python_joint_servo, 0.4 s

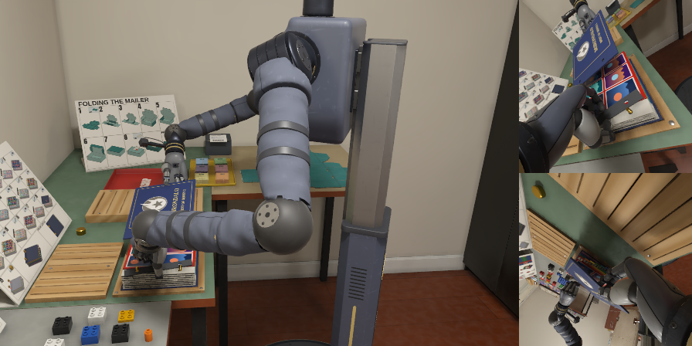R joints 50 26 -75 67 118 -68 84, 467 11 144, -43 90 5, -2 4 -100, 0, tips 17 45 124, 25 56 126, 6 55 127, -10 43 55, -22 42 51. L joints -27 46 -3 109 78 -44 -58, 338 284 43, 7 -10 -99, -59 79 -13, 10, tips 17 -28 106, 18 -64 108, 6 -43 74, -10 -40 66, -21 -39 59. Torso joints 810. Base. Camera -174 1056 631, 30 -89 -35, -94 -33 2
right.servo_j([0.875, 0.462, -1.307, 1.175, 2.056, -1.190, 1.467])
right.gripper.move(0.000)
right.move_thumb(0.017, 0.045, 0.124)
right.move_index(0.025, 0.056, 0.126)
right.move_middle(0.006, 0.055, 0.127)
right.move_ring(-0.010, 0.043, 0.055)
right.move_little(-0.022, 0.042, 0.051)
left.servo_j([-0.464, 0.810, -0.045, 1.895, 1.365, -0.773, -1.010])
left.gripper.move(0.010)
left.move_thumb(0.017, -0.028, 0.106)
left.move_index(0.018, -0.064, 0.108)
left.move_middle(0.006, -0.043, 0.074)
left.move_ring(-0.010, -0.040, 0.066)
left.move_little(-0.021, -0.039, 0.059)
torso.move(0.810)
base.move(0.000, 0.000, 0.000)

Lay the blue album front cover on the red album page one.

right.servo_j([0.873, 0.462, -1.306, 1.176, 2.058, -1.191, 1.465])
right.move_thumb(0.017, 0.058, 0.119)
right.move_index(0.022, 0.047, 0.123)
right.move_middle(0.006, 0.044, 0.121)
right.move_ring(-0.010, 0.044, 0.055)
right.move_little(-0.021, 0.041, 0.052)
left.servo_j([-0.483, 0.832, -0.020, 1.934, 1.365, -0.781, -0.975])
left.gripper.move(0.007)
left.move_thumb(0.018, -0.030, 0.105)
left.move_index(0.018, -0.060, 0.107)
left.move_middle(0.006, -0.043, 0.072)
left.move_ring(-0.010, -0.040, 0.064)
left.move_little(-0.021, -0.039, 0.058)
